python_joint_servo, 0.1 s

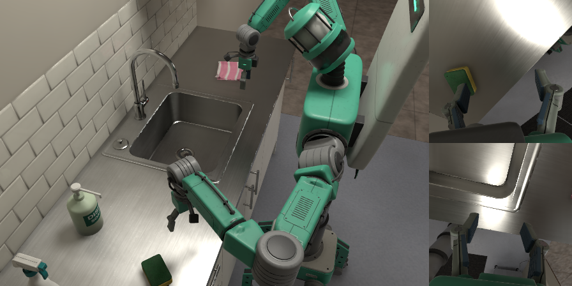R joints 151 31 25 127 -54 -49 52, 387 -269 154, 0 0 -100, -1 -100 0, 70. L joints 149 82 35 123 -82 -88 -4, 368 467 136, 1 -2 -100, -66 -75 1, 100. Torso joints 369. Base. Camera 65 1112 1124, 23 -69 -69, -95 -31 -1
right.servo_j([2.641, 0.536, 0.429, 2.216, -0.936, -0.858, 0.910])
right.gripper.move(0.070)
left.servo_j([2.596, 1.436, 0.612, 2.147, -1.434, -1.544, -0.074])
left.gripper.move(0.100)
torso.move(0.369)
base.move(0.000, 0.000, 0.000)

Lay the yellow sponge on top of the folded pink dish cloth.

right.servo_j([2.641, 0.536, 0.428, 2.215, -0.936, -0.859, 0.909])
left.servo_j([2.661, 1.601, 0.614, 2.107, -1.525, -1.693, -0.199])
